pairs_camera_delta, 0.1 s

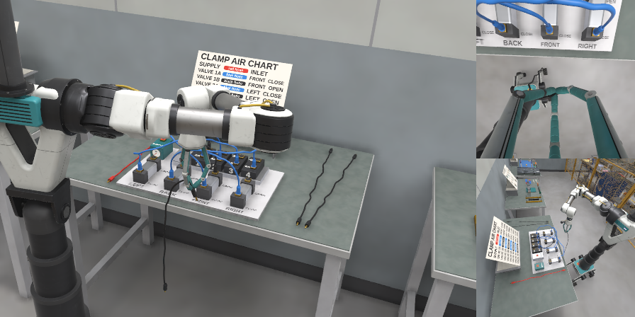R -146 85 1502, -4 87 49, 67 39 -64, 2, tips 0 -6 201, 5 3 200, -10 3 201. Base. Camera 1803, 5 -87 -48

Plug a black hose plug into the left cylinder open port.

position x=-61 y=-12 z=+17 rotation rx=+0.4 ry=-8.4 rz=-4.5 grip=-2 thumb thumb_x=+0 thumb_y=+11 thumb_z=-4 index index_x=-10 index_y=-6 index_z=-4 middle middle_x=+14 middle_y=-5 middle_z=-5 | base forward=+0 left=+0 turn_left=+0.0
